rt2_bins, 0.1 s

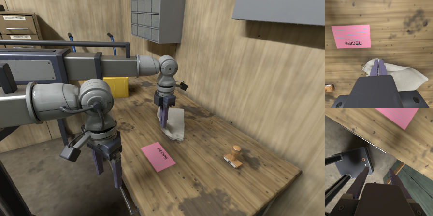R 475 125 962, 0 0 -100, 94 -34 0, 60. L 558 412 962, 0 0 -100, -75 66 0, 3. Camera 665 -145 1356, -18 85 -49, 97 23 6

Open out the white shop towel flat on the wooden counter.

0 128 129 123 128 128 128 64 128 128 123 128 128 128 254
